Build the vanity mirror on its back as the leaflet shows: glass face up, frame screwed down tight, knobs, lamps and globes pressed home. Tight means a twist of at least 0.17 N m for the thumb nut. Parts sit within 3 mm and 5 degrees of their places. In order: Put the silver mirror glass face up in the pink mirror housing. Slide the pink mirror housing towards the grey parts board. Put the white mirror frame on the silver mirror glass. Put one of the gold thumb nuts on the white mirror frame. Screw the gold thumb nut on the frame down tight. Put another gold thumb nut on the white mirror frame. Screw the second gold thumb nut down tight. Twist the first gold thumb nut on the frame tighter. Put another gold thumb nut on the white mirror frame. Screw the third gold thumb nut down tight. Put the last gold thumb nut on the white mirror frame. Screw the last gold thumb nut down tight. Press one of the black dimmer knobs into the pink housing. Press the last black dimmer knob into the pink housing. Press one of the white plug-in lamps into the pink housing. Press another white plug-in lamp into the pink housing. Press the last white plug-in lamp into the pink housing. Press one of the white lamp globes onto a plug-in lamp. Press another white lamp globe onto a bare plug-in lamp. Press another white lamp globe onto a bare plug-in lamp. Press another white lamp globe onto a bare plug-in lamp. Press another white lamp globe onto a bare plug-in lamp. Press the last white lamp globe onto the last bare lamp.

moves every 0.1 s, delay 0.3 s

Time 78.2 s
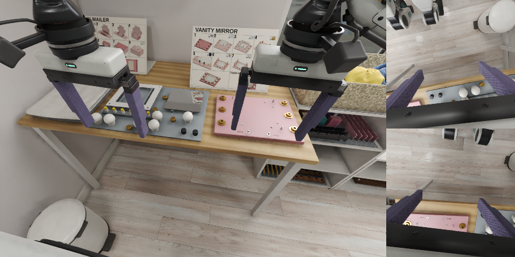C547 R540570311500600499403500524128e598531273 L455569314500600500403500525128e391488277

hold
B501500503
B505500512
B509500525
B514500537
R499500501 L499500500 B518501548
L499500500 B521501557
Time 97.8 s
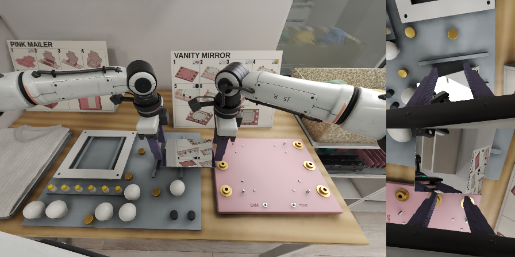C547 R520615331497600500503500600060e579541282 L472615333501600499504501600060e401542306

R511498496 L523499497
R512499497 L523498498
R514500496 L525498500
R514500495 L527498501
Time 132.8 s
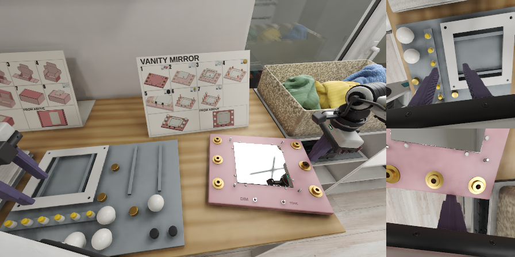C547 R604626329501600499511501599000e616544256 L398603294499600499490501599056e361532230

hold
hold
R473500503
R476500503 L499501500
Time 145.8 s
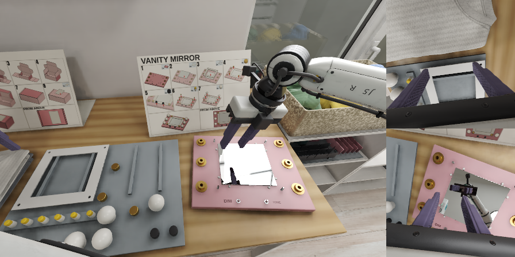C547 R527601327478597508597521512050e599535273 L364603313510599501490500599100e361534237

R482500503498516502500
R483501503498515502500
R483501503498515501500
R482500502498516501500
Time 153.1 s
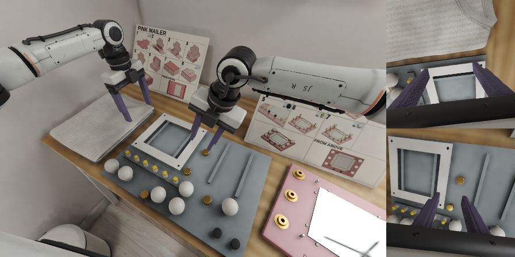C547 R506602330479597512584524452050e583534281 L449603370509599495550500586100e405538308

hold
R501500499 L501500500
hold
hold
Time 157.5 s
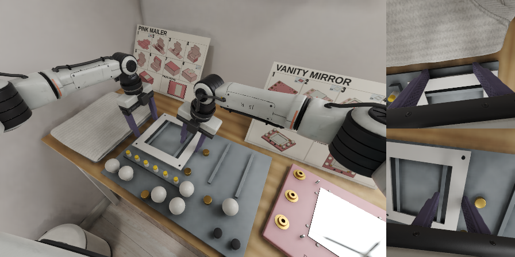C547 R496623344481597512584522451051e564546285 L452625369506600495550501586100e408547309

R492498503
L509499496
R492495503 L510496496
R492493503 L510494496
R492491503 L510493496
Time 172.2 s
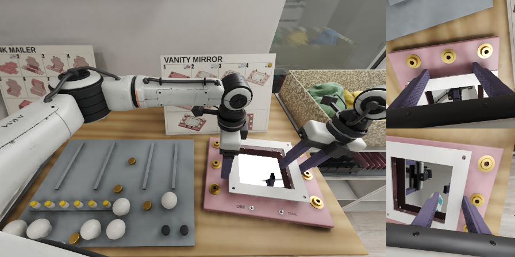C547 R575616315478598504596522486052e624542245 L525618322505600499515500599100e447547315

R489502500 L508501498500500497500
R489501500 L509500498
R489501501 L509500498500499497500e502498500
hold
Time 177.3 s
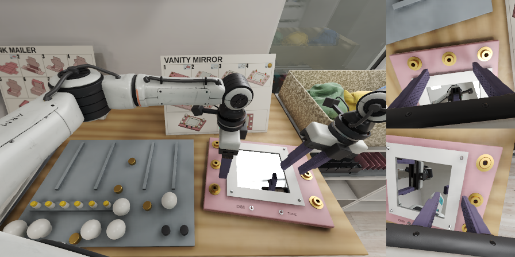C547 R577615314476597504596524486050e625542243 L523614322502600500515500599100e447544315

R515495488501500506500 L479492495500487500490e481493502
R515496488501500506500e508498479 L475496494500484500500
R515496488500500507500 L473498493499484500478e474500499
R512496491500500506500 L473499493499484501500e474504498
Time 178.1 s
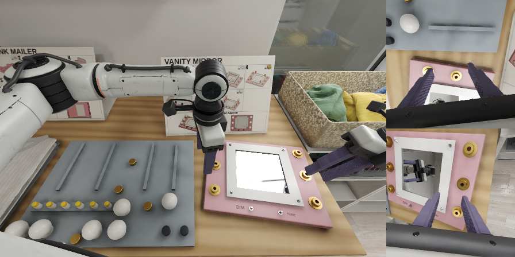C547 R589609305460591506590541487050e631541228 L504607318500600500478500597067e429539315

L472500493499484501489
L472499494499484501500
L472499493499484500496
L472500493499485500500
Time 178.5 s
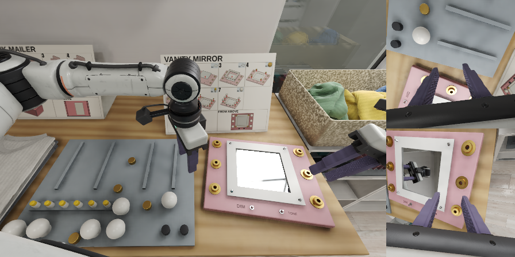C547 R589608305459591506590541487050e631540227 L491606315500600501454500589044e417539313

L472500493500485501500
L473500493500484501500
L473499493500484500500
L472499493499484500500
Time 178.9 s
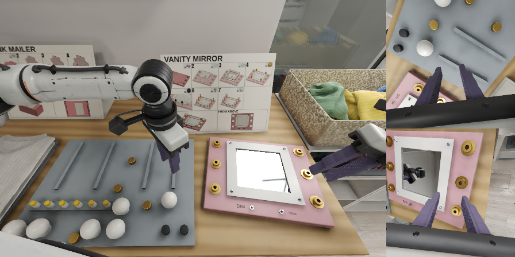C547 R589608305459591506590541487050e631540227 L479605312500600500434500575040e405539308

L472500493499484500500
L472500493500484500500
L472499493500484501500
L472499493499484501500
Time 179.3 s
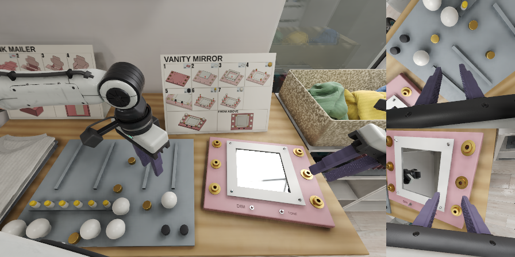C547 R589608305459591506590541487050e631540227 L467605308501600500417501556040e392539301

L472500493499484500500
L472500493500484500500
L473500493500485501500
L477503494500485501500
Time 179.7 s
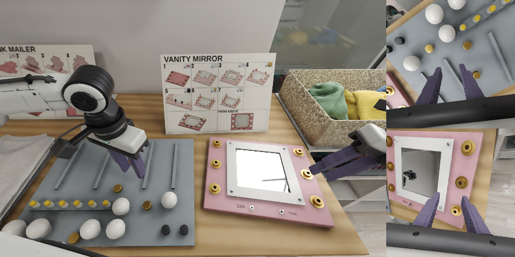C547 R589608305459591506590541487050e631540227 L454605305501600500406501534040e381539290

L480507495500486500500
L485512497500491500500
L491517498
L496520499e499501498
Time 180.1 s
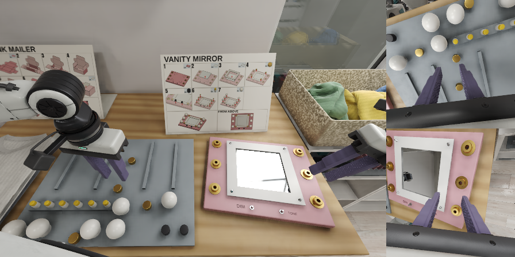C547 R589608305459591506590541487050e631540227 L445606303500600500401500514040e374538282

L499520500
L500516501
L500512500
L500506500
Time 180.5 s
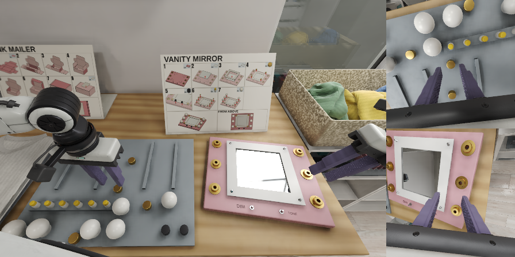C547 R589608305460591506590541487050e631540227 L441615302500600500400500509040e371539277

hold
hold
L500502500
L500505500
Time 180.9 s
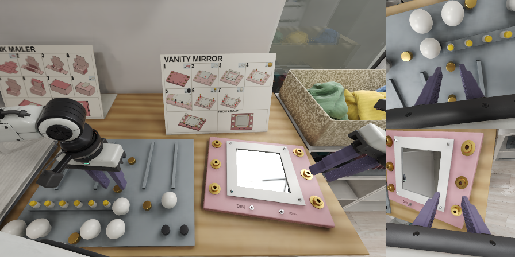C547 R589608305460591506590541487050e631540227 L441618302500600500400500509040e372540278

L500508499499500500500
L499509499
L499510499
L500510499
L500508500
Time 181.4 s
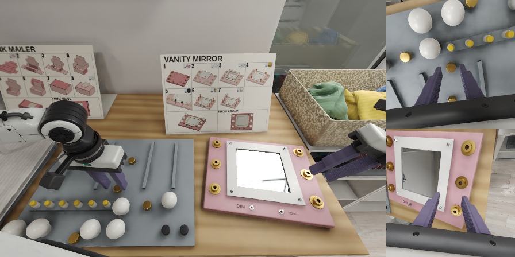C547 R589608305460591506590541487050e631540227 L441620302500600499400500509040e372541278

L500505500500499500500
hold
hold
hold
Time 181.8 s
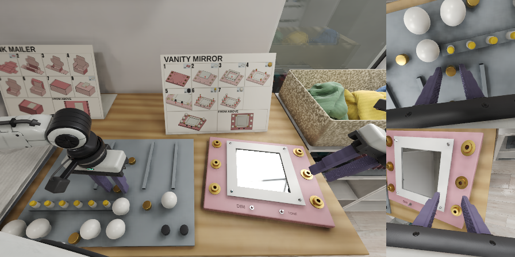C547 R589608305460591506590541487050e631540227 L441624302500600499400500509040e372542278

L500500500500500500460
hold
hold
hold
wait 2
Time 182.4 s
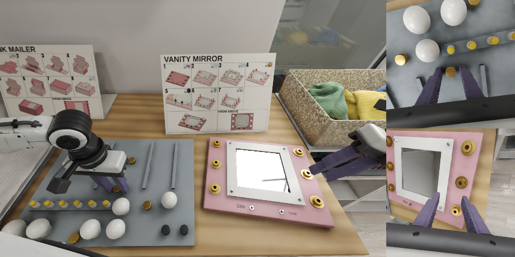C547 R589608305460591506590541487050e631540227 L441625302500600499400500508039e372542278

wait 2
L500493500
L500485500
L499476500
L500470500
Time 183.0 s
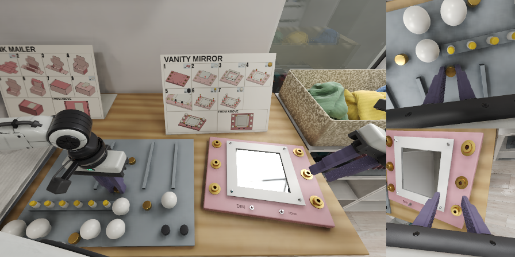C547 R589608305460591506590541487050e631540227 L441623302500600499400500508022e372542278

L506469500500499500500
L513472500499497500500
L525482499499491500500
L536491499500486500500
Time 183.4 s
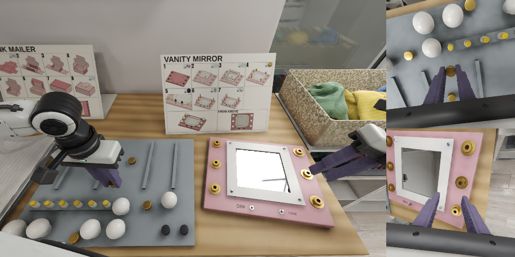C547 R589608305460591506590541487050e631540227 L442613302500600500400500508022e371540277

L543496499500484500500e533500541
L545499499500483500500e537500540
L545500499500483500500e541502537
R500500500 L545499499500483499500
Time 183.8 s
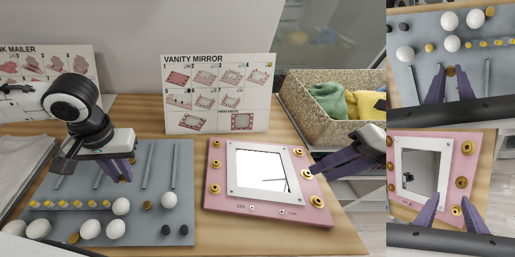C547 R589608305460591506590541487050e631540227 L457606301500600499401500489022e383539292

L545499499500483499500
L546499498500483499500
L546500498500483499500
L545500499501483499500
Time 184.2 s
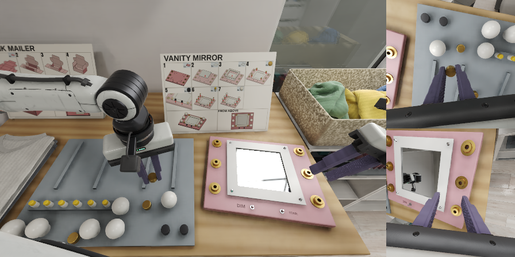C547 R589607305460591506590541487050e631540227 L474605301500600499406499466022e397539304

L545499500501483499500
L545499499500484499500
L545499499500484499500
L545500498501483499500
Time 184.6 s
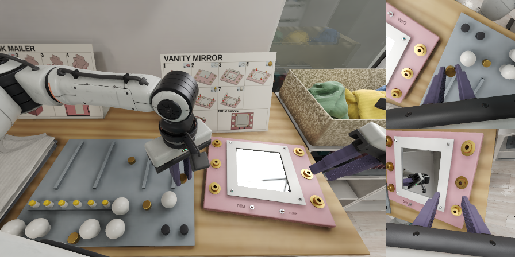C547 R589607305460591506590541487050e631540227 L498605300500600500420500440022e424540315

L542501498501484499500e540498500
L537503499500486499500
L528507499500489499500
L519512499500493499500
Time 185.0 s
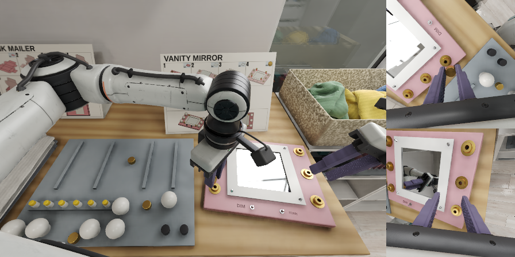C547 R589608305460591506590541487050e631540227 L517605299500600500437500422022e444541316

L513511500501496499500
L508508500501497500500
L504504500500498500500
hold
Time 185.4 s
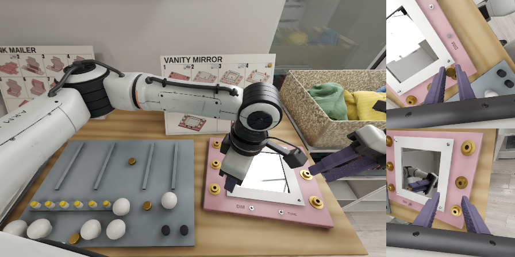C547 R589609305460591506590541487050e631541228 L527610298500600499447500415022e452543315

L500500500
hold
hold
L500502500
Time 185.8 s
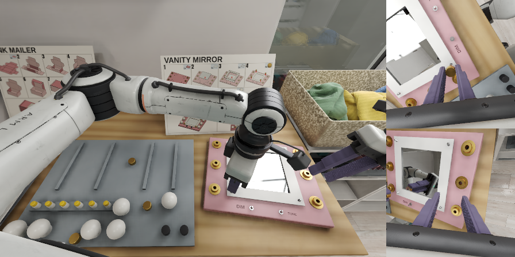C547 R589609305460591506590541487050e631541228 L528611298501600500449500414022e454545314

L500505500
L500509499
L500512499
L501510499
L501507500
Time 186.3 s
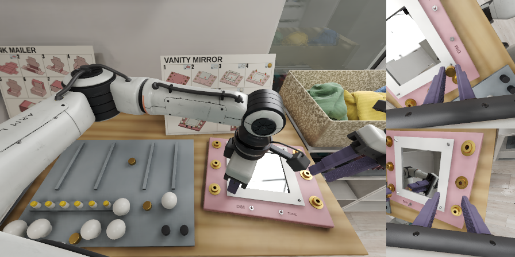C547 R589609305460591506590541487050e631541228 L528612298500600500449500414022e454545314

L500505500
L500504500
L500503500
L500502500
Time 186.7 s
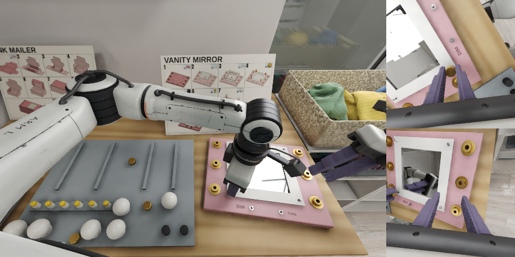C547 R589609305460591506590541487050e631541228 L529616298500600500449500414022e454547314

L500501500
hold
hold
L500501500
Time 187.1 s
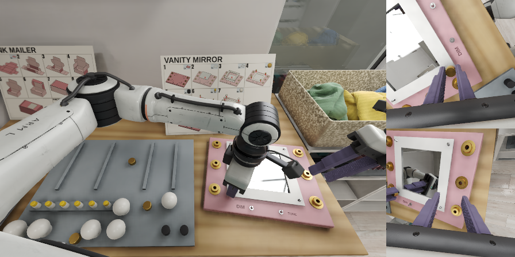C547 R589609305460591506590541487050e631541227 L529618298501600500449500414022e454548314

L500502500
hold
hold
hold
L500501500
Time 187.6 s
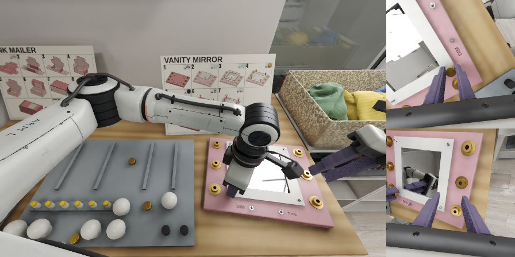C547 R589609305460591506590541487050e631541227 L528619298500600500449500414022e454549313

L500502500
hold
hold
hold
L500502500
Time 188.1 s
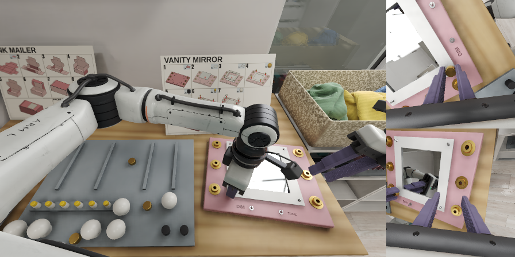C547 R589609305460591506590541487050e631541228 L528619298501600500449500414022e454549313

L500503500
hold
hold
L500501500500523500505e501495501
L500501500500546500500e501493501
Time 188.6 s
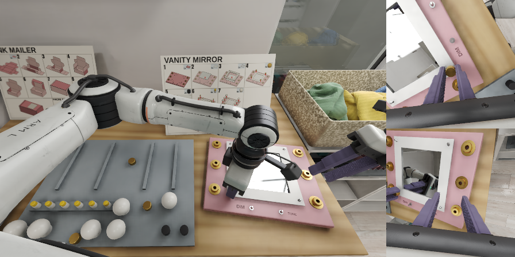C547 R589609305460591506590541487050e631541228 L529620298501600500449500414022e454549313

L500501500501554500500e501494501
L500501500501555500500e501495500
L500501500500554500500e501496500
L500501500500554500500e502495500
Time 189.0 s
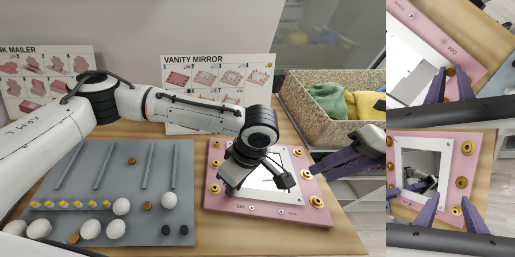C547 R589608305460591506590541487050e631540228 L528619298501600500411500454022e454546314

L500501500500554500500e500496501
L500501500500550500500e502497500
L501501500500531500500
L501501500500511500500
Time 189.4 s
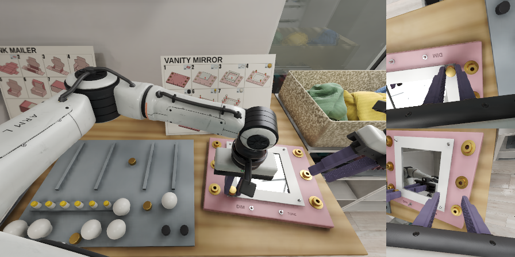C547 R589609305460591506590541487050e631541228 L527620298500600500403500524023e455545314

hold
hold
L501501500500522500500
L501501500500545500500
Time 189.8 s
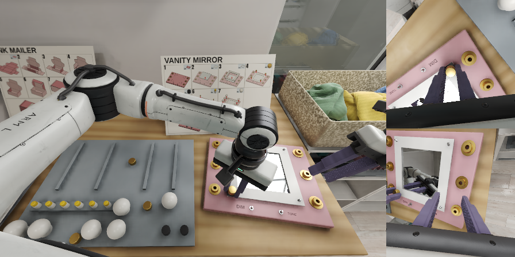C547 R589609305460591506590541487050e631541228 L527620298500600500419500559023e455544314

L500501500500553500500
L500501500500554500500e501495500
Re500503499 L500501500500554500500e502494500
L500501499500554500500e502496500
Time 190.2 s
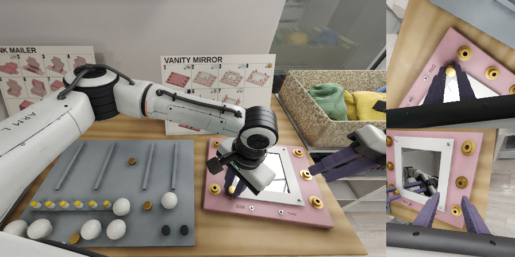C547 R589609305460591506590541487050e631541228 L527620298500600500452500588023e455544314

L500501499500553500500e502498500
L500501499500553500500e501498500
L500501499500554500500e501498500
L500501499500551500500e501498500
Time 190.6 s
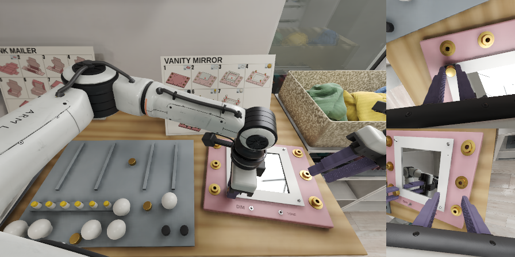C547 R589609305460591506590541487050e631542227 L527620299499600500541500591023e455542314

L500501499499531500500e501499500
L500501499499510500500
L500501499500502500500
hold
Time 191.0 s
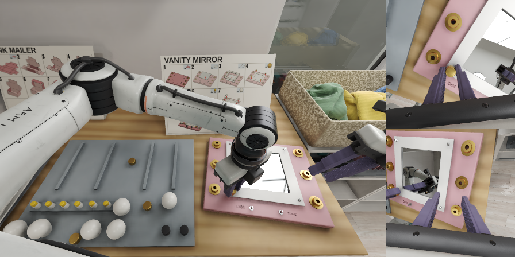C547 R589609305460591506590541487050e631542227 L527620300500600500589500545023e455541314

L500501499500503500500
L500501499500522500500
L500501499500542500500
L500501499500550500500
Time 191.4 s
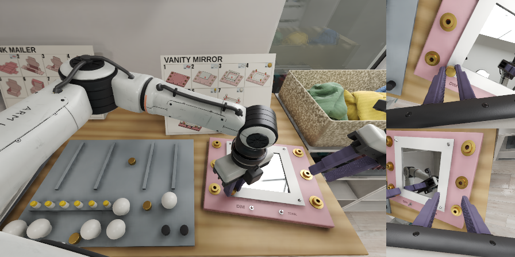C547 R589609305460591506590541487050e631542227 L527620300500600501591500541022e455540314

L500501499500552501500
L500501499500552501500e501496500
L500501499499552500500e501496500
L499501499499553500500e500498500
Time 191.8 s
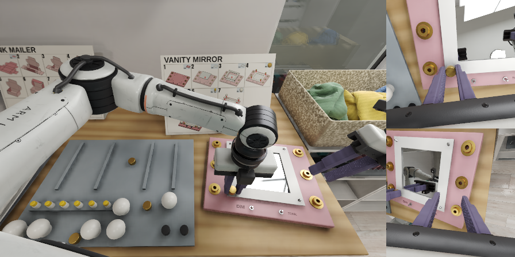C547 R589609305460591506590541487050e631541227 L528620300500600501596500472022e455540314

L499501499500553500500e500499500
L499501499500552500500e501499500
Re500499500 L499501499500548501500e501499500
L499501499500530501500
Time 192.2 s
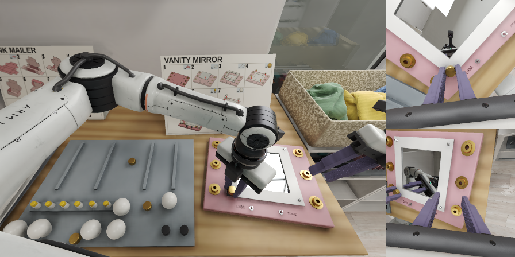C547 R589609305460591506590541487050e631542227 L529620299500600501555500417022e455539314

hold
hold
hold
L499500500500500500500
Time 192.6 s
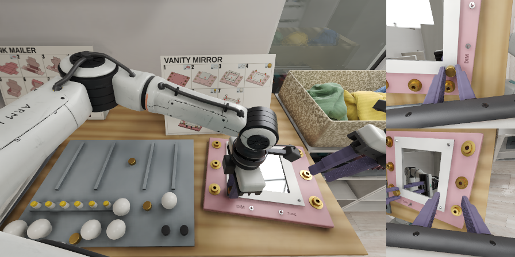C547 R589609305460591506590541487050e631541227 L529620299500600501502501400022e456539314

hold
L500498500
hold
L500497500
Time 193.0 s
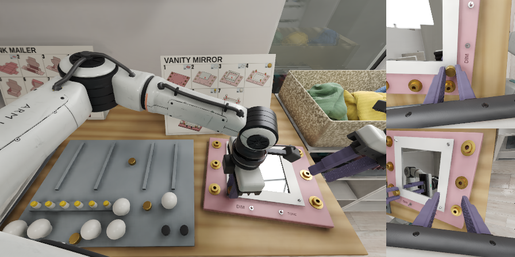C547 R589609305460591506590541487050e631541227 L529620298501600501501501400022e456539314

hold
hold
L499499500
L499500500500500500515
L499500500500500500512
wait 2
L500500500500496500500
L500500500500477500500
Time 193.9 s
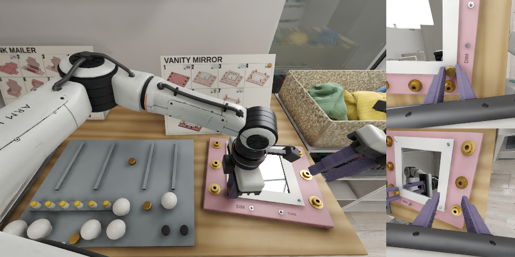C547 R589609305460591506590541487050e631541227 L529620299501600501502501400033e455539314

L500500500499457500500
L500500500499449500500e500500500
L500500500500447500500e501498500
L500500500501447501500e500500500
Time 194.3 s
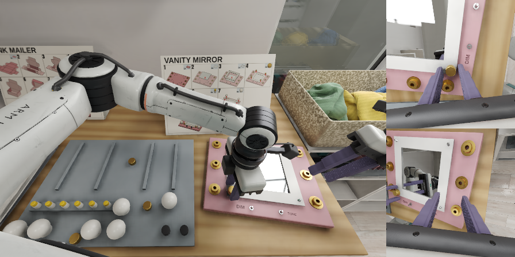C547 R589609305460591506590541487050e631541227 L528620299501600501517501401034e455539314

L500500500500447500500e500502500
L500500500500447500500e500502500
L499501500500447500500e500502500
L500500499500447500500
